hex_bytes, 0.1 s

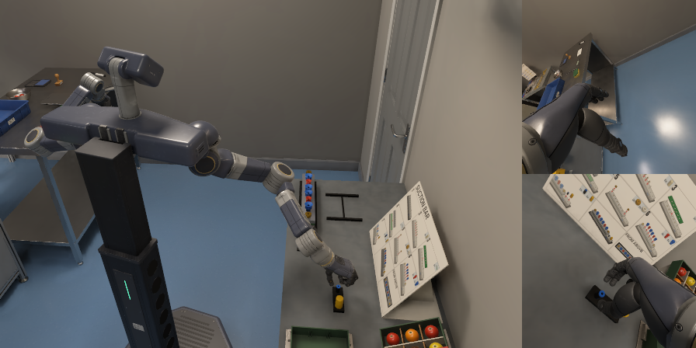R 245 1114 976, 1 100 0, 100 -1 8, 36, tips 15 21 125, 23 72 125, 6 72 125, -10 40 66, -21 39 59. L -700 839 1705, 0 100 0, 25 0 -97, 96, tips 15 12 123, 21 -106 124, 4 -106 125, -13 -107 122, -28 -104 102. Base. Camera 2023, -1 56 83, 100 2 0

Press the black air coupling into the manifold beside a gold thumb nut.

8008008008008008009F8800800800800800800800800800800800800800800800800800800800800800000800800800800800800800800800800800800800800800800800800
